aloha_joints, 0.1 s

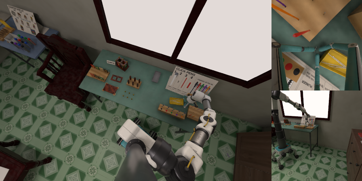R joints 64 16 -116 28 -71 52 69, 633 -185 750, 0 1 -100, -53 85 0, 16, tips 0 -14 168, 12 7 168, -13 10 168. Torso joints 539. Base. Head 39 69. Camera 19 27 2038, 28 23 -93, 63 -78 0
[1.119, 0.274, -2.033, 0.487, -1.244, 0.908, 1.213, 0.09, 0.000, -0.014, 0.168, 0.012, 0.007, 0.168, -0.013, 0.010, 0.168, 0.539, 0.000, 0.000, 0.000, 0.683, 1.200]

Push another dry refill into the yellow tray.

[1.114, 0.264, -2.033, 0.463, -1.242, 0.915, 1.199, 0.10, 0.000, -0.014, 0.168, 0.012, 0.007, 0.168, -0.012, 0.010, 0.169, 0.539, 0.000, 0.000, 0.000, 0.683, 1.200]
